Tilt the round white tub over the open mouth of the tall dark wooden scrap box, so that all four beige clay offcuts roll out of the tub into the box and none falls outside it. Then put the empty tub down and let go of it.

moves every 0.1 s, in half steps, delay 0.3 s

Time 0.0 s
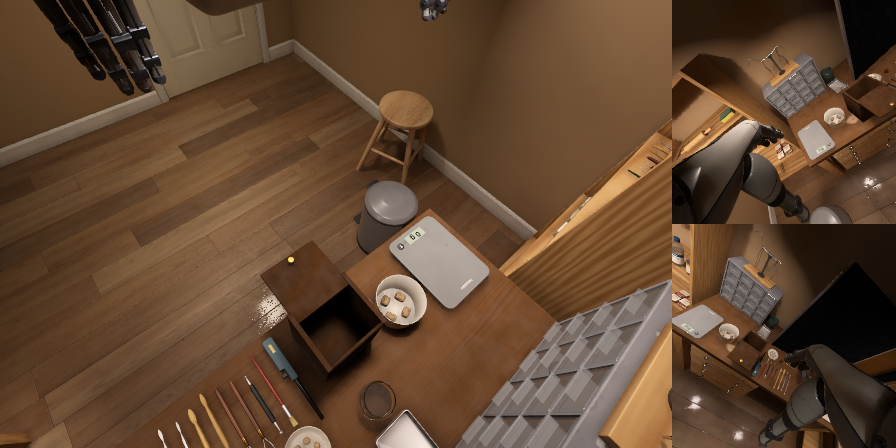C559 R443554338499600501563501422096t515488623i521606624m504606625r487607622l472604602e362525366 L528559394500600500437500578096t515512623i521394624m504394625r487393622l472396602e553528466

hold
R500502500 L500502500
R500510500e500510500 L500510500e500510500
R500520500e500522498 L500520500e500520500
R500528500e500532498 L500528500e500530500
R500536500e498528504 L500536500e500534500
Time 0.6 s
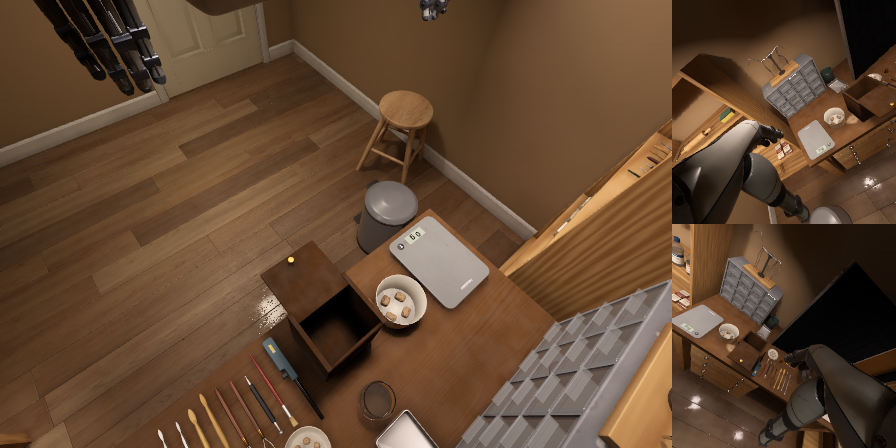C559 R443554338500600501563501422096t515488623i521606624m504606625r487607622l472604602e362525366 L528559394500600500437500578096t515512623i521394624m504394625r487393622l472396602e553528466

R500546500e496528508 L500546500e500540502
R500550500e496534506 L500550500e500544502
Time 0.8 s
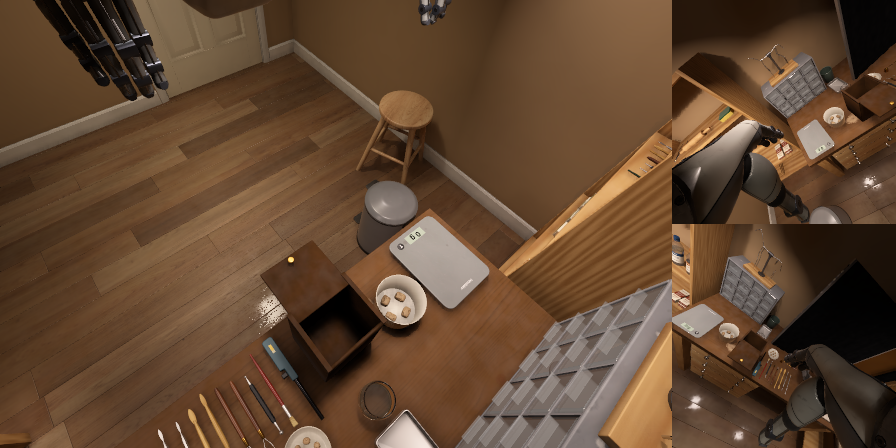C559 R443557338499600501563501422096t515488623i521606624m504606625r487607622l472604602e362527366 L528561394500600500437500578096t515512623i521394624m504394625r487393622l472396602e553530466

R500546500e498540502 L500546500e500546500
R500538500e500540500 L500540500e500540500
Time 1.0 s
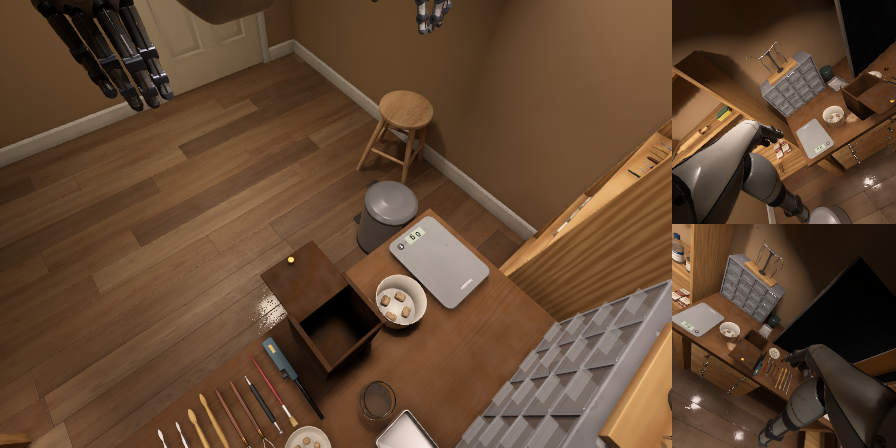C559 R443559338500600501563501423096t515488623i521606624m504606625r487607622l472604602e362530366 L528564394500600500437500578096t515512623i521394624m504394625r487393622l472396602e553534466

R500536500e500540498 L500536500e500538500
R498538500e500536500 L500536500e500536500
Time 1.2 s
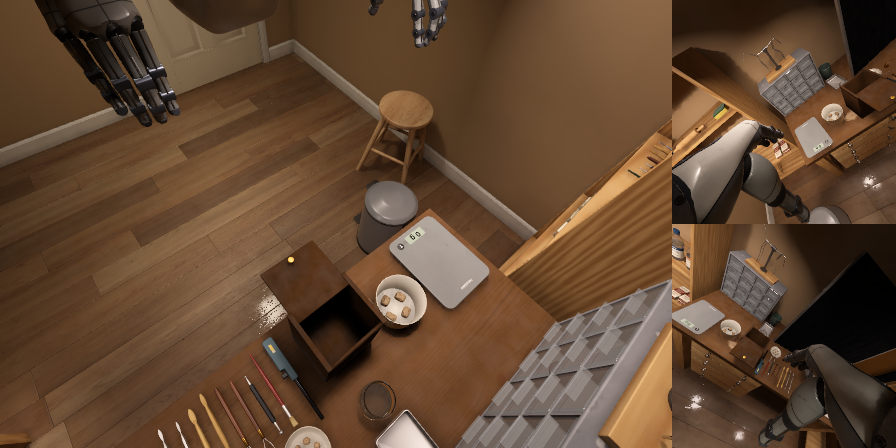C559 R443566338499600501563501422096t515488623i521606624m504606625r487607622l472604602e362533367 L528571394500600500437500578096t515512623i521394624m504394625r487393622l472396602e553539466

R500532500e500530502 L500532500e500532500
R500536500e500534500 L500536500e500536500
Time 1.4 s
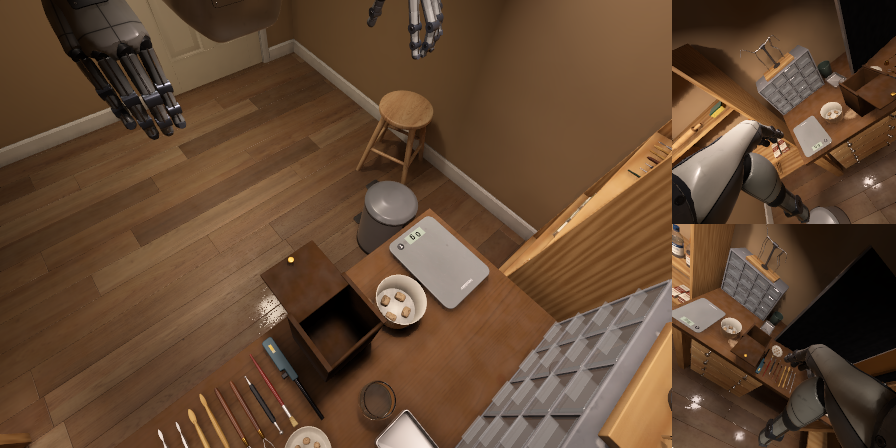C559 R443570338500600500563501423096t515488623i521606624m504606625r487607622l472604602e362538367 L528575393500600500437500578096t515512623i521394624m504394625r487393622l472396602e553544466

R500536500e500538500 L500534500e500536500
R500536500e500540500 L500538500e500538500
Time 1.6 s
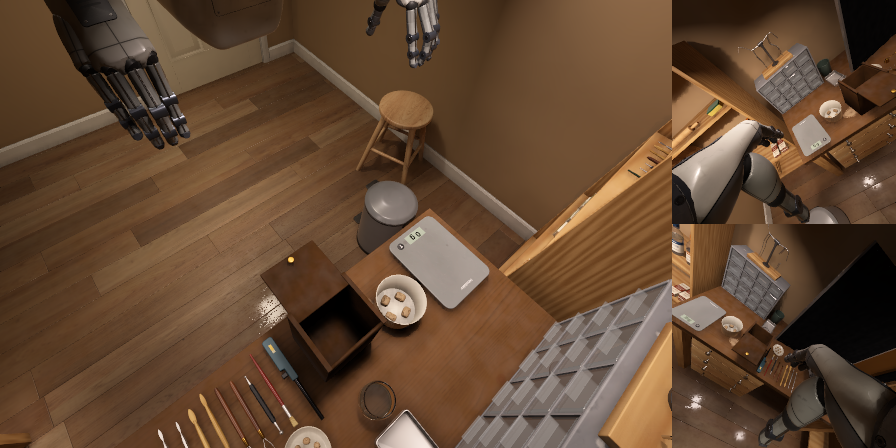C559 R443575338500600501563501422096t515488623i521606624m504606625r487607622l472604602e362542367 L528579394500600500437500578096t515512623i521394624m504394625r487393622l472396602e553548466

R500540500e502544498 L500540500e500540500
R500540500e500542498 L500542500e500542502
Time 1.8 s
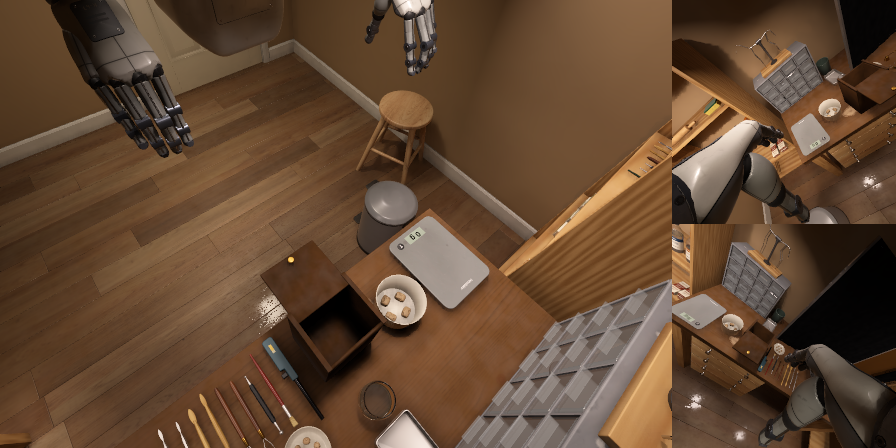C559 R443579338499600501563501422096t515488623i521606624m504606625r487607622l472604602e362546367 L528583394500600500437500578096t515512623i521394624m504394625r487393622l472396602e553551466

R500536500e500534500 L500536500e500536500
R500530500e500530500 L500532500e500532500
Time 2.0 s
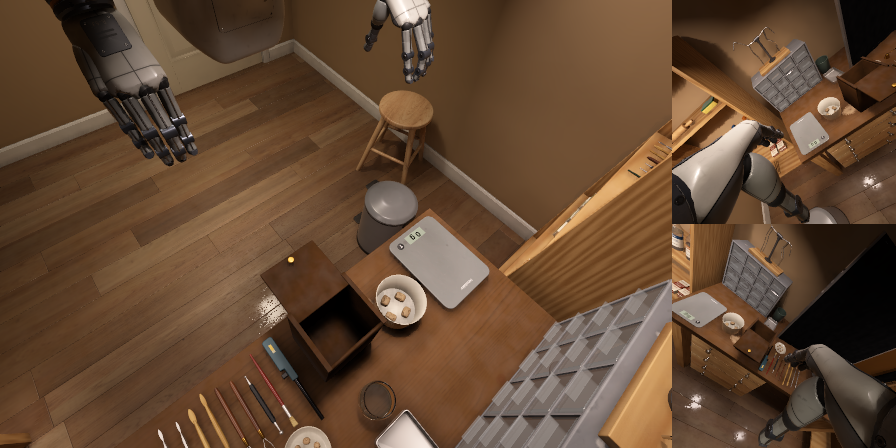C559 R443583338499600501563501422096t515488623i521606624m504606625r487607622l472604602e362550367 L528587393500600500437500578096t515512623i521394624m504394625r487393622l472396602e553556466

R500530500e500530500 L500528500e500530500
R500534500e500532500 L500532500e500532500
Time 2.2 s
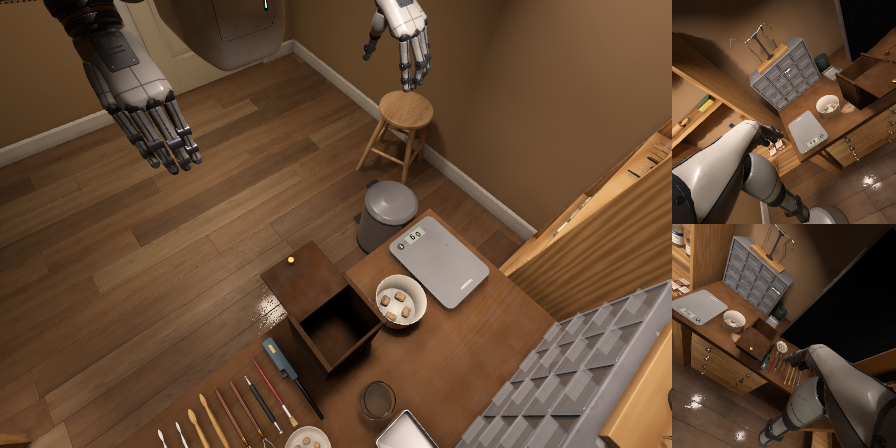C559 R443587338499600501563501422096t515488623i521606624m504606625r487607622l472604602e362555367 L528592393500600500437500578096t515512623i521394624m504394625r487393622l472396602e553560466

R500532500e500532500 L500532500e500532500
R500532500e500532500 L500534500e500532500
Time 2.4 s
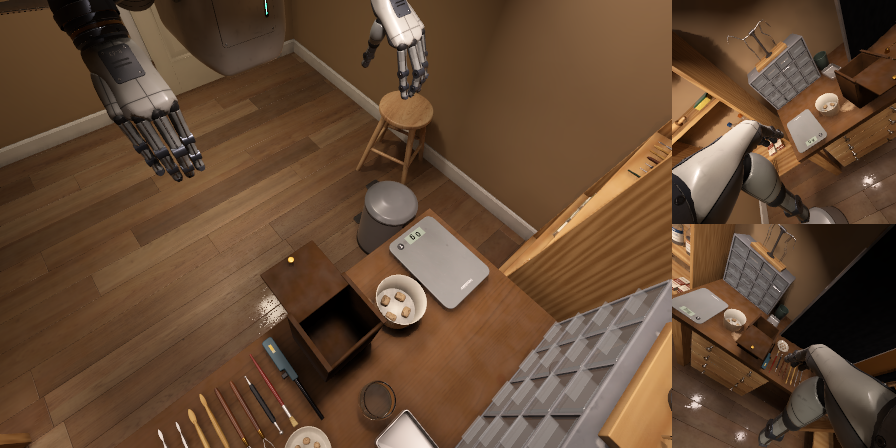C559 R443589338500600500563501422096t515488623i521606624m504606625r487607622l472604602e362558367 L528594394500600500437500578096t515512623i521394624m504394625r487393622l472396602e553564466

R500530500e500532500 L500530500e500530500
R500532500e500534500 L500532500e500534500
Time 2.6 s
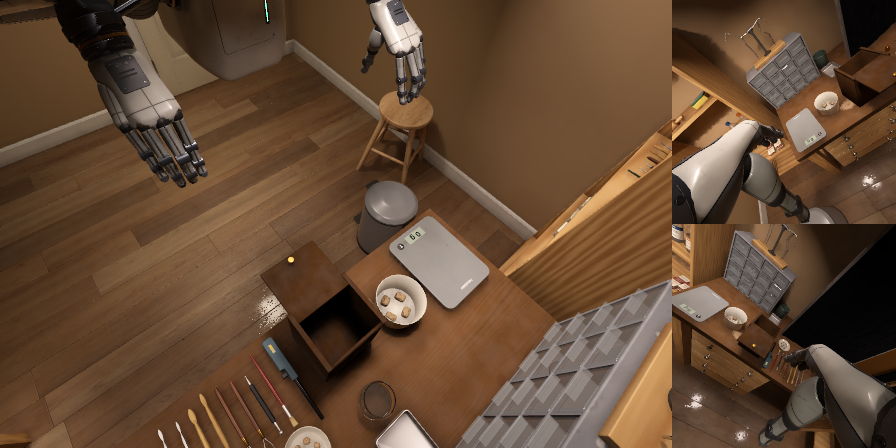C559 R443594338499600501563501422096t515488623i521606624m504606625r487607622l472604602e362561367 L528598393500600500437500578096t515512623i521394624m504394625r487393622l472396602e553567466

R500538500e500538500 L500536500e500536500
R500538500e500538500 L500538500e500538500
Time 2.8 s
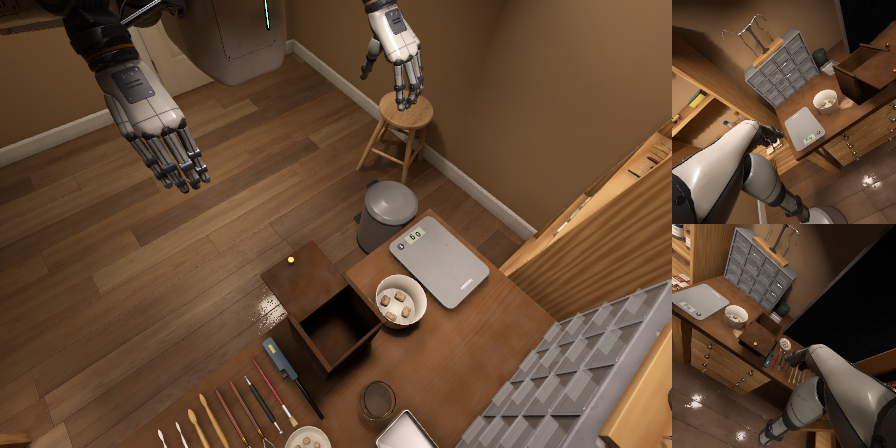C559 R443597338499600501563501422096t515488623i521606624m504606625r487607622l472604602e362565367 L528602393500600500437500578096t515512623i521394624m504394625r487393622l472396602e553570466

R500540500e500540500 L500540500e500540500
R500540500e500540500 L500540500e500540500
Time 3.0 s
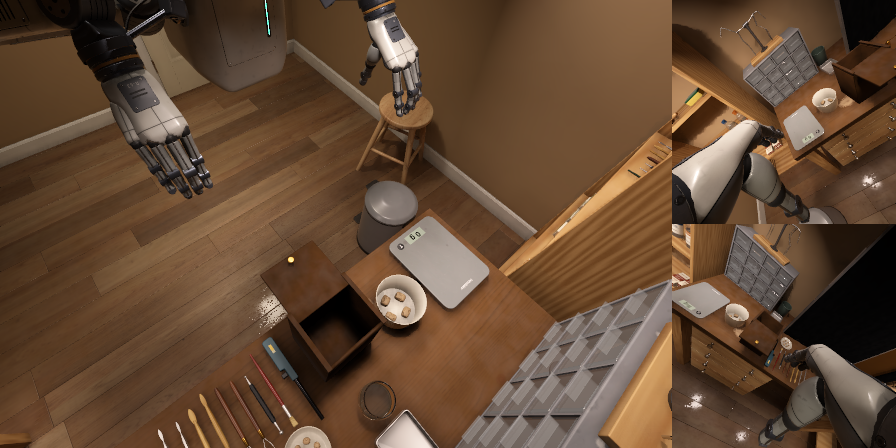C559 R443601338499600501563501422096t515488623i521606624m504606625r487607622l472604602e362568367 L528606394500600500437500578096t515512623i521394624m504394625r487393622l472396602e553574466

R500540500e500542500 L500540500e500540500
R500534500e502546496 L500534500e500538500
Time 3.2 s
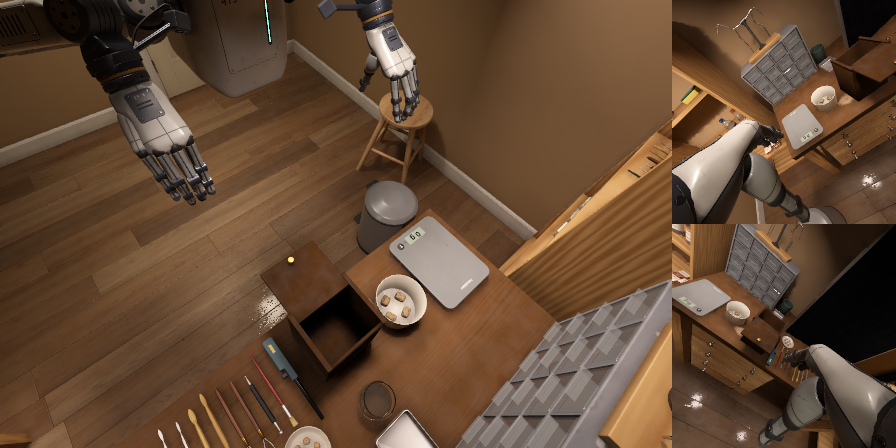C559 R443605338499600501563501422096t515488623i521606624m504606625r487607622l472604602e362573367 L528610393500600500437500578096t515512623i521394624m504394625r487393622l472396602e553578466

R500528500e506550492 L500528500e500534498
R500518500e504534494 L500518500e500524498
